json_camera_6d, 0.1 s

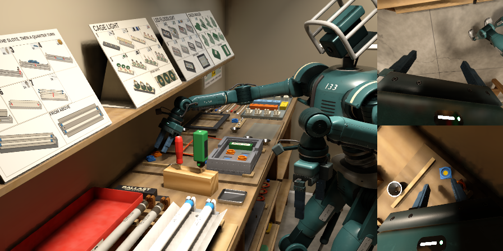R -119 94 1810, -45 89 0, -56 -28 78, 52. L 298 193 1044, 3 96 29, 62 -24 75, 110. Base. Camera 675, -2 -96 -29
{"right": {"position": [-0.119, 0.094, 1.810], "rotation": [-0.695, -0.356, -0.624, -0.557, -0.281, 0.781], "gripper": 0.052}, "left": {"position": [0.298, 0.193, 1.044], "rotation": [-0.783, -0.154, 0.603, 0.621, -0.242, 0.745], "gripper": 0.110}, "base": [0.000, 0.000, 0.000]}

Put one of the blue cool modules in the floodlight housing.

{"right": {"position": [-0.151, 0.100, 1.815], "rotation": [-0.741, -0.356, -0.569, -0.506, -0.261, 0.822], "gripper": 0.052}, "left": {"position": [0.298, 0.193, 1.044], "rotation": [-0.783, -0.155, 0.603, 0.621, -0.243, 0.745], "gripper": 0.110}, "base": [0.000, 0.000, 0.000]}
